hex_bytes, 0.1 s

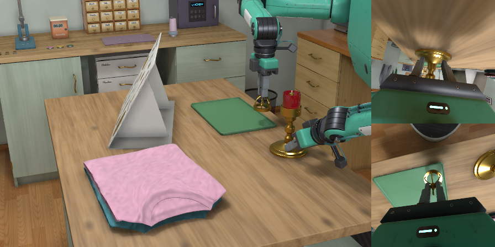R 242 532 1553, 0 100 0, 29 0 -96, 15. L 307 613 1312, -34 61 72, -91 0 -42, 45. Camera 646, -1 38 92, 100 2 0

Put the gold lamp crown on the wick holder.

809801724800800800E7B800800800800800800973
